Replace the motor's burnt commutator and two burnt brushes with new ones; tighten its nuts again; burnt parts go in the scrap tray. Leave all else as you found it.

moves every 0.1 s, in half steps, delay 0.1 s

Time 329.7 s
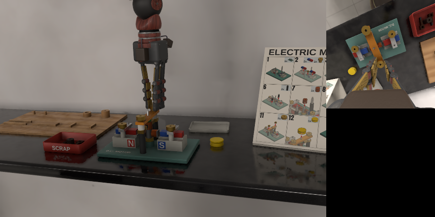C515 R490558502501600500419500558023e428423446

hold
hold
hold
hold
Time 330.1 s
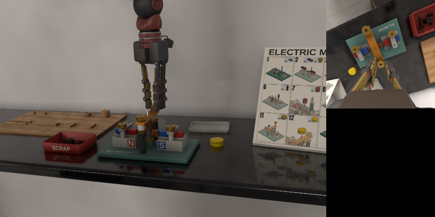C515 R490558502501600500419500559030e428423446

hold
hold
hold
R496486498
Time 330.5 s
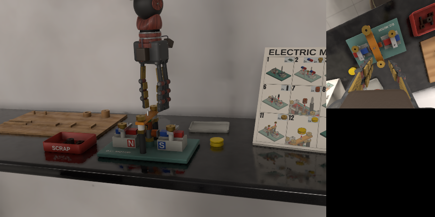C515 R490558502501600500419500559052e428423446

R496466498
R507456496499482498500
R526464494499442498500
R543480491500410500500
